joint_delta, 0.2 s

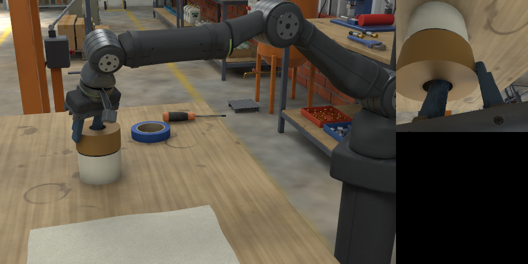R joints 34 64 26 -24 81 72, 633 -520 116, -10 -42 -90, 97 -24 0, 39. Camera 1372 234 515, -79 -49 -36, -52 85 0

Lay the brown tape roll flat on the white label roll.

R500504500500497502517
